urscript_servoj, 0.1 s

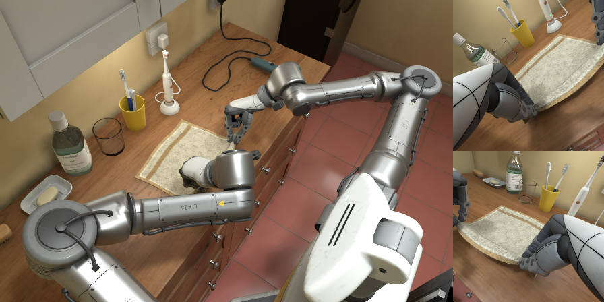R joints -11 95 16 140 93 -47 42, 455 -318 70, -11 39 -91, 96 27 0, 0, tips 17 41 135, 18 59 137, 7 48 68, -11 47 60. L joints 105 23 -82 132 67 -95 127, 436 -128 71, -1 0 -100, -100 7 1, 0, tips 17 -44 135, 17 -62 136, 7 -49 67, -11 -47 60. Torso joints 580. Camera 155 263 877, 29 -53 -80, -83 -55 6
servoj([-0.1866, 1.6548, 0.2769, 2.4482, 1.6293, -0.8153, 0.7330]) # right
rq_move(255) # right
set_thumb([0.017, 0.041, 0.135]) # right
set_index([0.018, 0.059, 0.137]) # right
set_middle([0.007, 0.048, 0.068]) # right
set_ring([-0.011, 0.047, 0.060]) # right
servoj([1.8397, 0.4071, -1.4354, 2.3039, 1.1714, -1.6552, 2.2232]) # left
rq_move(255) # left
set_thumb([0.017, -0.044, 0.135]) # left
set_index([0.017, -0.062, 0.136]) # left
set_middle([0.007, -0.049, 0.067]) # left
set_ring([-0.011, -0.047, 0.060]) # left
set_torso([0.580])

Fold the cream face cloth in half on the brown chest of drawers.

servoj([-0.1876, 1.6539, 0.2771, 2.4486, 1.6285, -0.8150, 0.7328]) # right
rq_move(254) # right
set_thumb([0.019, 0.056, 0.131]) # right
set_index([0.020, 0.044, 0.132]) # right
servoj([1.8391, 0.4069, -1.4366, 2.3051, 1.1695, -1.6555, 2.2245]) # left
set_thumb([0.019, -0.059, 0.131]) # left
set_index([0.019, -0.050, 0.132]) # left
